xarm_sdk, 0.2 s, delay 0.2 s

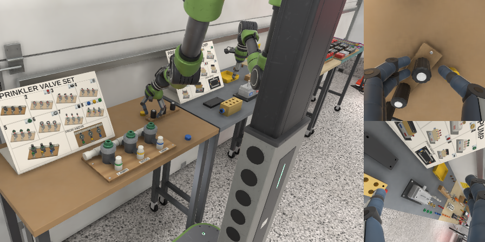R 388 -487 261, 53 -46 -71, 53 -47 70, 126, tips 0 -75 146, 12 74 147, -12 74 147. L 529 -50 37, 0 0 -100, 87 50 0, 45, tips 0 32 146, 12 -31 147, -12 -30 147. Camera -433 893 792, 55 -67 -50, -73 -67 11
right.set_servo_cartesian([388.3, -486.5, 260.7, 135.2, -0.2, 49.0])
right.set_gripper_position(850)
right.move_thumb(0.0, -74.9, 145.6)
right.move_index(11.5, 73.7, 146.7)
right.move_middle(-11.5, 73.7, 146.7)
left.set_servo_cartesian([529.3, -50.3, 36.9, 180.0, 0.1, 119.8])
left.set_gripper_position(303)
left.move_thumb(0.0, 31.6, 146.0)
left.move_index(11.5, -30.7, 146.7)
left.move_middle(-11.5, -30.3, 146.7)

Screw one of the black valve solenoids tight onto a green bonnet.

right.set_servo_cartesian([388.5, -486.6, 260.7, 135.2, -0.2, 49.0])
right.move_index(11.5, 73.6, 146.8)
right.move_middle(-11.5, 73.6, 146.8)
left.set_servo_cartesian([527.4, -52.1, 36.3, 180.0, 0.1, 119.9])
left.set_gripper_position(179)
left.move_thumb(0.0, 19.7, 144.5)
left.move_index(11.5, -21.4, 146.7)
left.move_middle(-11.5, -21.0, 146.8)
